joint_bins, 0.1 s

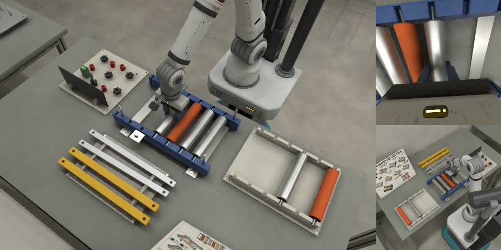R joints 15 14 127 0 38 -16, 442 -99 874, 0 0 -100, 2 -100 0, 37. Torso joints 416. Base. Camera 910 269 1722, -46 -29 -84, -56 83 2

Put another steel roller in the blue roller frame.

128 128 128 128 128 128 121 128 128 128 128
